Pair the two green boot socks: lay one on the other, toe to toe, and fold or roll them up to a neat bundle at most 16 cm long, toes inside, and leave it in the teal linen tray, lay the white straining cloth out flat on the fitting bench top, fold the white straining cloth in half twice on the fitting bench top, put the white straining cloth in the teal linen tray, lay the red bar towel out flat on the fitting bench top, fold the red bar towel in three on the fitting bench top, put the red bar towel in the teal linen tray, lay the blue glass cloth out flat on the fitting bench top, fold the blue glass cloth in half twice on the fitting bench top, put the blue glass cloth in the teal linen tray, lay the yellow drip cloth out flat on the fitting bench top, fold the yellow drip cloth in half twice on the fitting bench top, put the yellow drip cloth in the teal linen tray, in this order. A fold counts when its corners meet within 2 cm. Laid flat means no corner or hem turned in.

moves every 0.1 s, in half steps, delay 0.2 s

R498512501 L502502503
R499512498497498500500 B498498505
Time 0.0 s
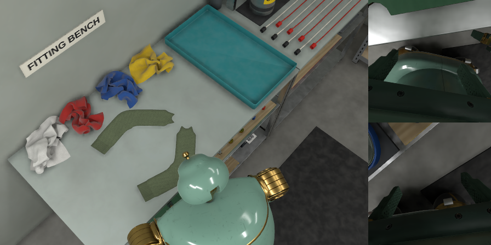C561 R541999404501600501591499542110e573907386 L502984371499600498592501539110e492907307

B492494517
B485487534
B479481549
B475477559
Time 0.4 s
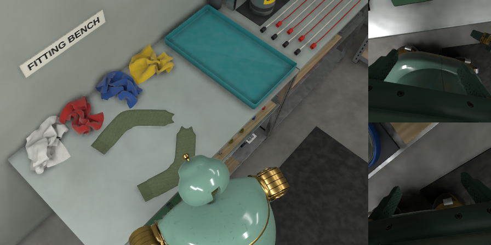C561 R540999402501600501589499545110e573908386 L503984368500600498591501542110e494907305

B472475566
B471474568
B472475564
B476479556
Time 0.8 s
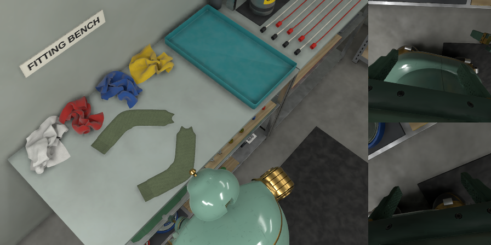C561 R539999394501600501580499561110e574907384 L508984354500600498581501558110e510907291

B482484542
B488490526
B495496511
hold
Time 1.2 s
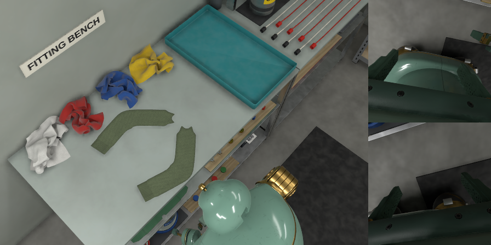C561 R539999387500600501570499572110e575907382 L515984343500600498572501570110e527907280

hold
hold
R498512501 L501502504
R497510502e517502482 L500500503
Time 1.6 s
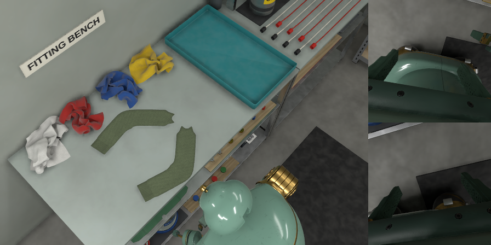C561 R539999387500600501569499573110e576908382 L515984342500600498571501570110e529907279

R495504504e513494480 L500494503e495488464
R495494504e507482480 L500486503e495480464
R497486502500500500500e504470479 L500478503501500502500e496470465
R495478504e500460480 L500470503e498462464
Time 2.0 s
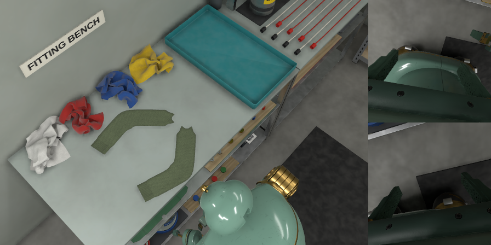C561 R539999387500600501569499573110e576907381 L515982342500600498571501570110e529906279

R495472504e506458478 L500464503e499460466
R496466505500500503500e527464472 L500456503e501458464
R547468492498498491500e563472457 L500452503e504456462
R508456507502500499500e547468462 L500456503e502456463
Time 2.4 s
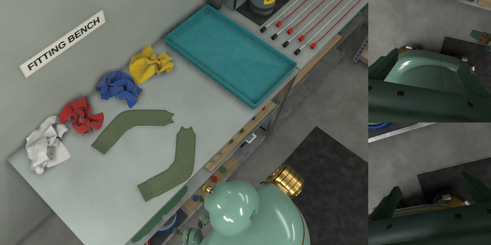C561 R538999387500600502569499572110e574899381 L515974342499600499571501570110e530900279

R364426502504490525500e462444473 L500462503e500458463
R480468517502500503500e494454479 L498466501e498458464
R563490517500506487500e528464477 L498468501e497458462
R544480512499504496500e536468471 L502466503e498460461
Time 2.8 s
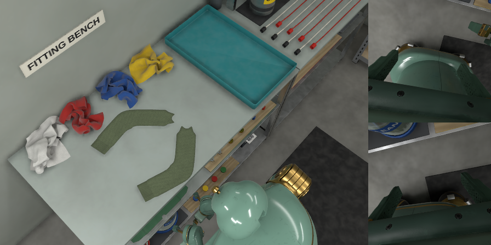C561 R526998387491600504566503575110e576889378 L515963343499600499571501570110e532891279

R479454508501498504500e526464465 L501462504e498458461
R487460512502498503500e524464469 L497464502e494460459
R486464515502500503500e504458479 L501466502e492460459
R383428511506490521500e466442481 L501466502e490458457
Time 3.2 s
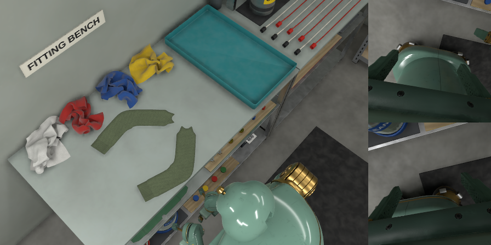C561 R537991390497600505569498573110e579880377 L514954343499600499571501570110e532883280

R490462520501502502500e512460479 L500466503e493460458
R548480514498506491500e542472469 L498466501e496458458
R424438502505492516500e496456468 L502464503e499460458
R478456511502498503500e514462469 L501464502e499458458
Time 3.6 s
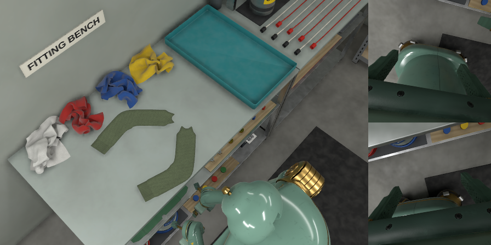C561 R536980393496600507570498572110e577869377 L514946342499600499571501570110e531874279

R549482518500506490500e534468475 L497466502e498458457
R538480517500502497500e534468472 L502466503e498458457
R380420503507488522500e470442473 L502464503e499458458
R488460511501500502500e517464470 L498464501e499458456
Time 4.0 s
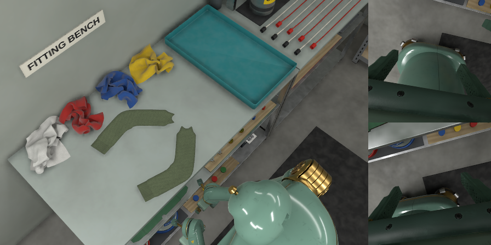C561 R532968395491599510569499572110e580860377 L515936342499600499571501570110e531865280

R429436489503490510500e486452465 L498464504e498458457
R540478517499504496500e536472471 L504462505e495460454
R556482531499510488500e534470479 L500464503e491458454
R550488527498506491500e526468481 L498466501e488460451
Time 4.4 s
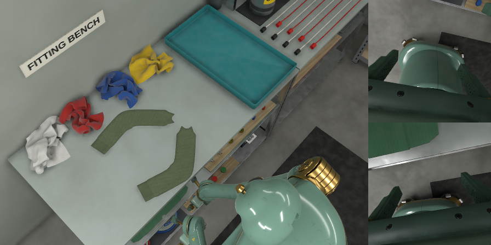C561 R516951393480597513564504576110e577848376 L515927342499600499571501570110e531856280

R486458511501498502500e516464465 L501464504499500498500e492458453
R377418483506486521500e476450461 L500466503e495460454
R492466509501500502500e516468468 L500466503e497462452
R444448499502494509500e488454471 L500468503e498462451
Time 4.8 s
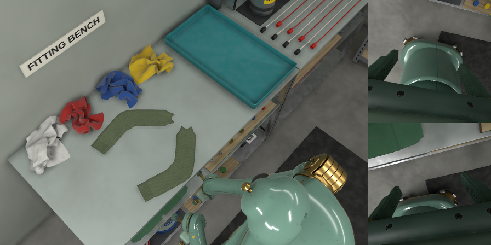C561 R527944398487598514568499573110e580839376 L515918342499600499571501570110e531846280

R548494521498504494500e526472475 L501472504e497462452
R442454499503494508500e457434480 L501478504e495460454
R547510520498504491500e508472484 L500488503e494472452
R443478498500492507500e472470473 L500496503
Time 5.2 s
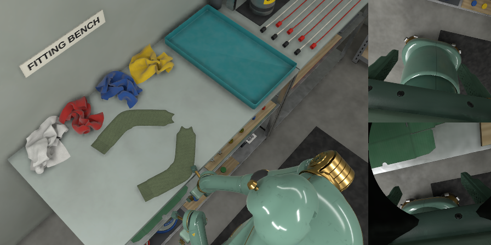C561 R526934398485598515569499573110e578828376 L515910342499600499572501570110e531837281

R544532522496504488500
R452498513501498504500
R539536518496504488500
R550542513
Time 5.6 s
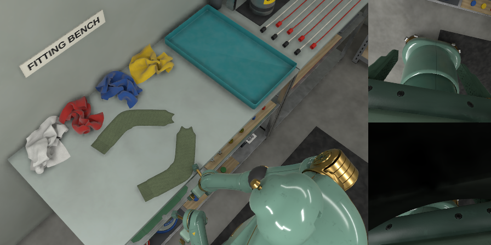C561 R527931399484597516569499572110e575822377 L515909342500600499572501570110e530833281

R534534512
R489516508 Le489504448
L499506506e462504443
R492520506 Le437502443
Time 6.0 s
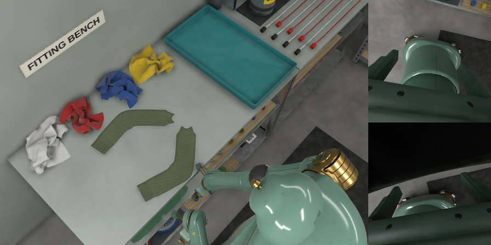C561 R527931400486598516569499572110e576822378 L515908342500600499571501570110e530833281

Le425498444
Le422494446
Le418490451
Le416486455
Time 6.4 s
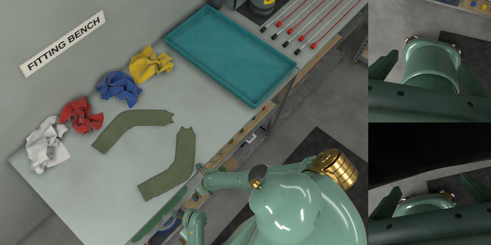C561 R527931400486598516569498572110e576822378 L515908342499600499571502570110e521833280

Le417482463
Le418476467
L500506503e424476469
R490520507
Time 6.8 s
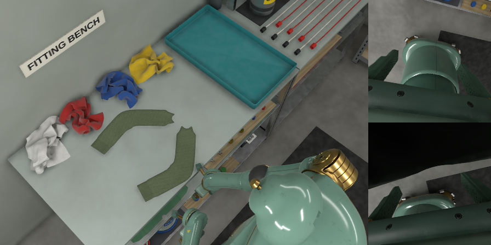C561 R528932400486598516569498572110e576822378 L515908342499600499571502570110e507830282

Re501506482
R489520506
hold
R489522506e491498484
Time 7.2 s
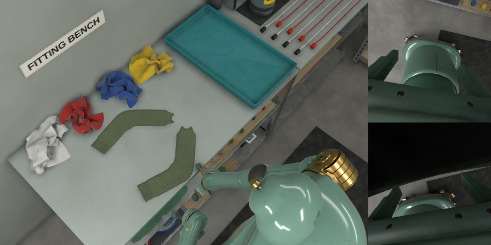C561 R527931400486598516569498572110e576822378 L515908342500600499571501570110e500827284

Re489498486
R494522509e499502488 L498506504
R374462485490496523500 L497500502
R435488484491494512500 L494492502
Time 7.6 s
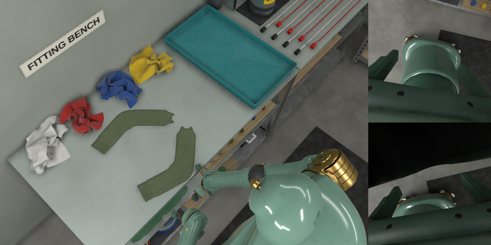C561 R527932399486598516569498572110e575822379 L515908342500600499571501570110e500827284

R569534515497500480500 L490490500
R491514502498500497500 L502508506
hold
hold
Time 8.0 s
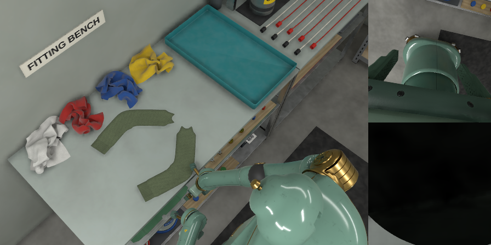C561 R518927397478597513568506573110e575821380 L514906341500600499571501570110e499827283

hold
hold
R495516506 L499508506
R500516503496498495500
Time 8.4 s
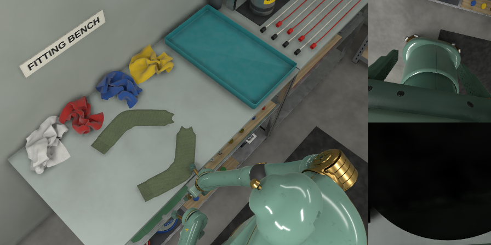C561 R517927396479597513568505573110e577822380 L515907341500600499571501570110e499827283

R504516502
R507516500496500495500
R507514500496500495500
R506512501
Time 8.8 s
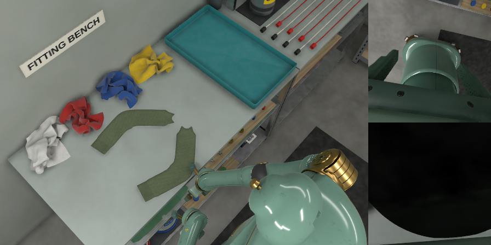C561 R519927396480597512568505573110e578823380 L515907342500600499571501570110e500827283

R508514501498498497500
R510514500496498495500
R508512501
R508510501498500497500
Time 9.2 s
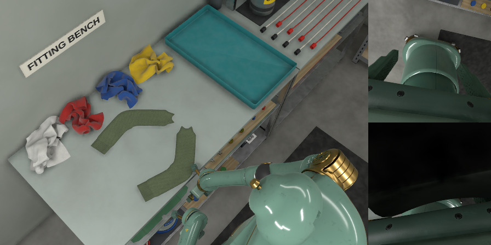C561 R521927395483598511568504573110e582824381 L515907342500600499571501570110e500827283

R507510500498500497500
R509510498498498497500
R509510498498498497500
R509510498496500495500
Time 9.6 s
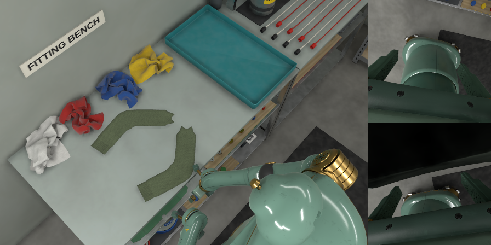C561 R524927394484598510568503573110e586825382 L515907342500600499571501570110e500827283

R509508498
R509508498498498497500
R509508498499498496500
R508506497
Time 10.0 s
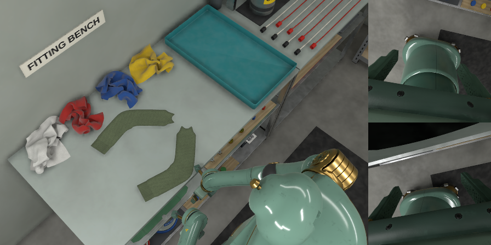C561 R526926393486599509568503573110e589826382 L515907342500600499571501570110e500827283

R508506497498500497500
R509506498
R509506498498498497500
R510508497496498495500
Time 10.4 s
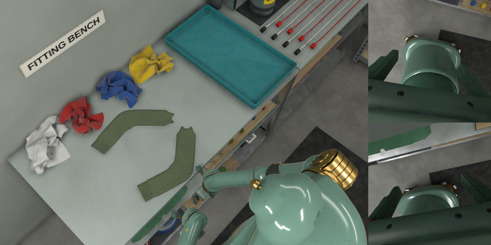C561 R528925392488599509568502573110e592827382 L515907342500600499571501570110e500827283

R510508497
R510508500498500497500
R510506500498500497500
R510506500498500497500
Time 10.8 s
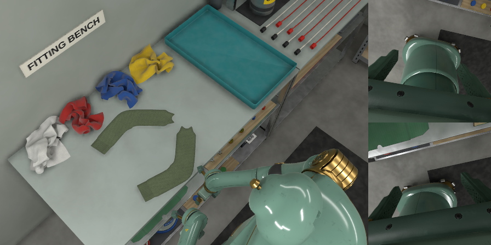C561 R531925391490599508568501573110e595828382 L515907342500600499571501570110e500827283

R510508497498500497500
R510508497498498497500
R510508497498498497500
R510508497499500496500
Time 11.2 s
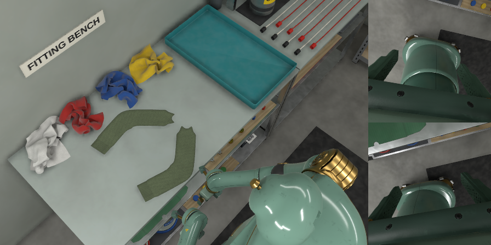C561 R534924391492599507568500573110e598829382 L515907342500600499571501570110e500827283

R510508497499500496500
R509508498498498497500
hold
hold
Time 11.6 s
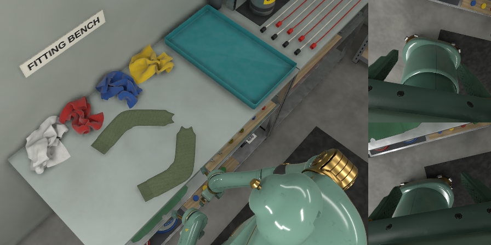C561 R536924389494600507568499573110e600829382 L515907342500600499571501570110e500827283

hold
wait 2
R497512502
R498514504499500498500
hold
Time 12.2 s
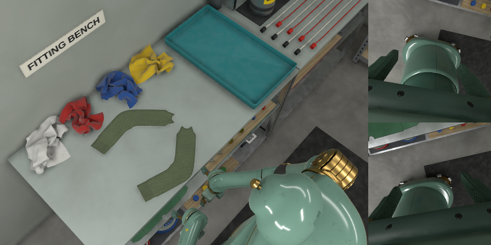C561 R536924389494600506568499574110e600829382 L515907342500600499571501570110e500827283

hold
R498510501
hold
R501502504 L497502502
R505490506 L494492502
R510476507496500498500 L490480500
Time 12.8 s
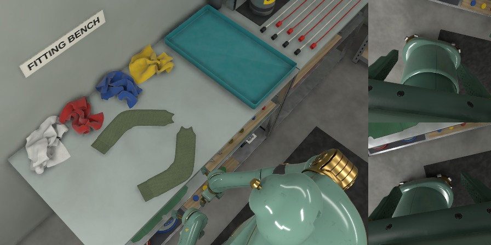C561 R536925389495600506568499573110e599829382 L515907342500600499571501570110e500827283

R515464504 L486470501
R518454507498500497500 L481462502
R519446508496500495500 L476454501
R517440510495500496500 L474452499499498498500
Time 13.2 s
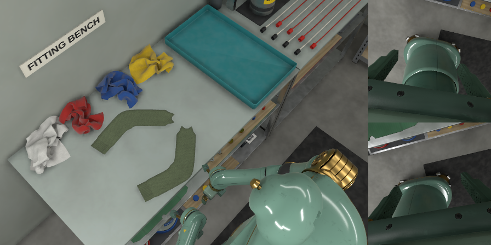C561 R538918390495600505568500573110e606829384 L513902341500600499571501570110e497827281

R516438511495500496500 L474450495
R516438511494498495500e520502493 L476450495
R516440511495498494500 L477450500
R514442509496500495500 L477448502497498500500
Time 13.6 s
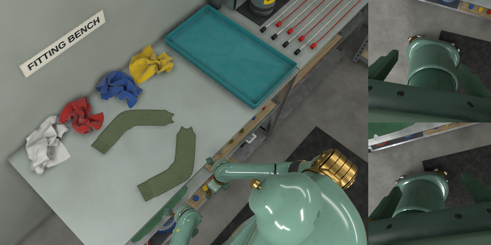C561 R542903392497600503568500573110e615829385 L508890339500600499571501570110e492824278

R513440510495500496500 L477448502
R512440509495500496500 L477448502
R511440512 L480448503
R510440513 L478448501
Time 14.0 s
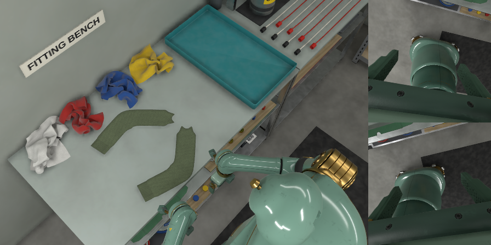C561 R545888393499600500568500573110e620828388 L504878338500600499571501571110e486821277

R506438515 L477448502
R505438516499500496500 L475448504
R505440516 L475448506
R502440519e474488529 L475450506
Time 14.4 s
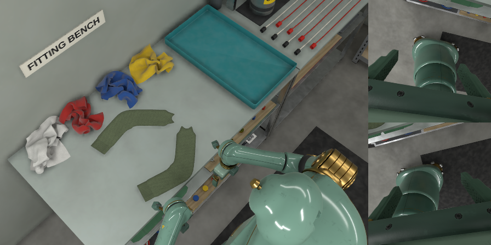C561 R547873395500600499568501573110e622827390 L499865338500600498571501571110e480816277

R501438522497496500500e476466568 L477450510
R500440520e476448591 L478450511
R500442520e471434597 L478448511
R497444520e465424594 L478448511
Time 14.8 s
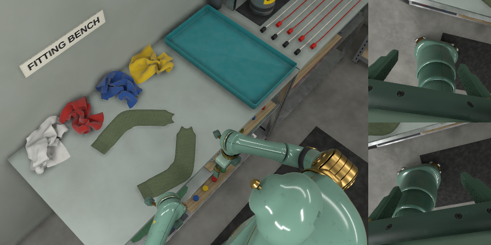C561 R547857398500600500568500574110e621823398 L494853338500600498571501571110e472809279

R495452516e460424583 L480454513
R494460515 L483464510
R495470514 L489474508
R496484511 L493486508
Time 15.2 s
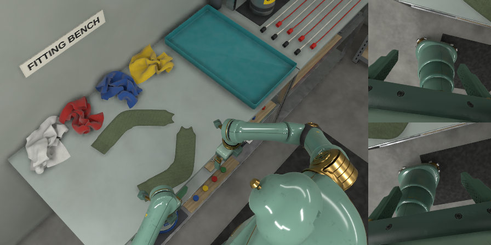C561 R547843401500600500567500574110e620809415 L489841339500600498570501571110e466801282

hold
R495506506
L500504507
hold
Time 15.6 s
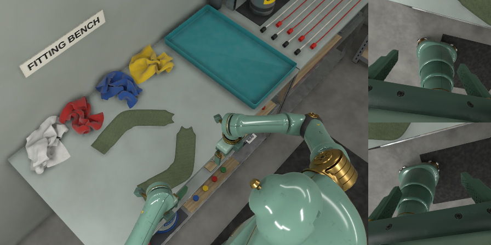C561 R547838402501600500568500574110e620804420 L487837339500600498571502571110e463798283

hold
hold
L500506510
R496506505 L500506513
L500506510
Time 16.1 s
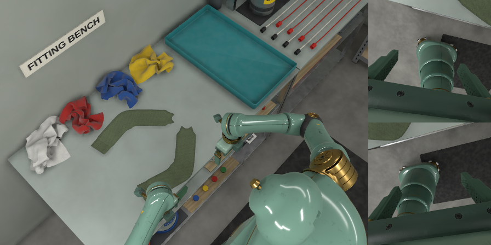C561 R547837402501600499568500573110e619804420 L487837340500600498571502571110e463798283

hold
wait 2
B501500500
B504499500
B509498500
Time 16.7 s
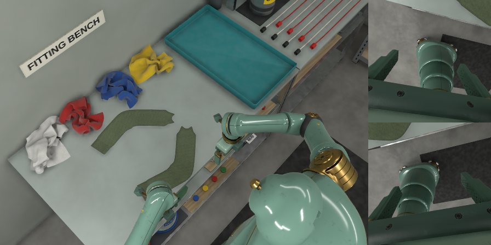C561 R547837402501600499568500573110e620804420 L487837340500600498571502571110e464798284

B514497500
B518496500
B522495501
B525493502
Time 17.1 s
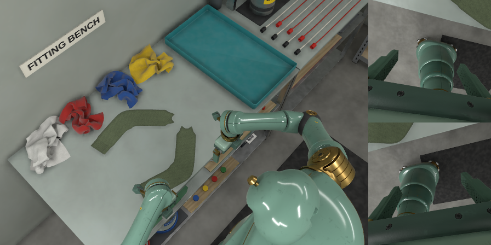C561 R545837405501600499568500573110e617804423 L485837343500600498571502571110e462798287

B528491503
B531490504
R504508499498500501500 B532490503
R511506492 B532491502
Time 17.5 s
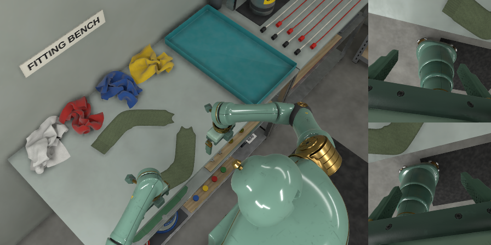C561 R538837415501600499567500574110e612804431 L478838353500600498571502571110e455798295

R518502487498504501500 B531493500
R519502488 B529494499
L518496494 B526495499
R512508496 B524495500
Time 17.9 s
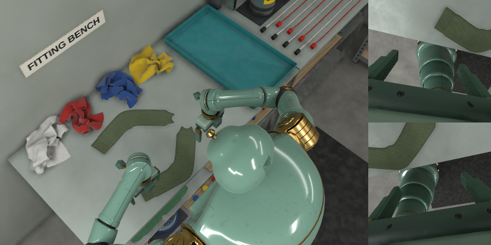C561 R529838428502600499567500574110e606803445 L470838365500600498570501571110e448798305

L513498500499500498500 B521496500
L511498502 B517497499
R509508498 B512498499
B507499500
